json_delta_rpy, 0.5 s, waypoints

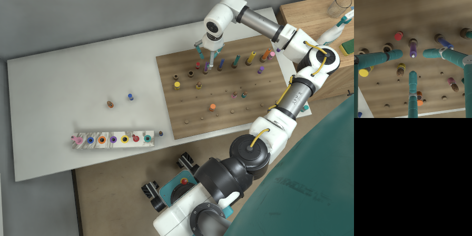R 442 -453 141, 0 0 -100, -92 -40 0, 41, tips 0 -27 199, 23 13 199, -23 13 200. Base. Camera 91 1 1212, 20 -16 -97, -62 -79 0

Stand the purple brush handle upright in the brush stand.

{"arm": {"position": {"x": 2.3, "y": -0.8, "z": -36.1}, "grip": 0.24, "thumb": {"thumb_x": 0.0, "thumb_y": -0.1, "thumb_z": 0.0}, "index": {"index_x": 0.1, "index_y": 0.0, "index_z": -0.1}, "middle": {"middle_x": -0.5, "middle_y": -0.2, "middle_z": -0.1}}, "base": {"forward": 0.0, "left": -0.2, "turn_left": 0.0}}
